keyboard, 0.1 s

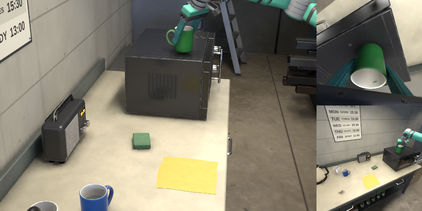R 110 523 1815, -31 90 31, -69 1 -72, 79. Camera 852, 1 42 91, 100 -2 0

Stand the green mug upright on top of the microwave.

> f5 x10
